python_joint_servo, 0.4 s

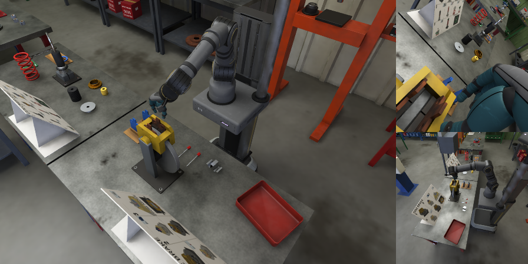R joints -34 19 -23 84 -28 88 105, 477 10 334, -1 0 -100, -1 -100 0, 20, tips 13 17 105, 13 62 105, 5 37 62. Torso joints 530. Base. Camera 904 569 987, -51 -44 -74, -65 76 0
arm.servo_j([-0.599, 0.329, -0.408, 1.461, -0.496, 1.537, 1.838])
arm.gripper.move(0.020)
arm.move_thumb(0.013, 0.017, 0.105)
arm.move_index(0.013, 0.062, 0.105)
arm.move_middle(0.005, 0.037, 0.062)
torso.move(0.530)
base.move(0.000, 0.000, 0.000)

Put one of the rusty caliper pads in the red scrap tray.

arm.servo_j([-0.583, 0.342, -0.414, 1.454, -0.500, 1.515, 1.822])
arm.move_thumb(0.013, 0.016, 0.105)
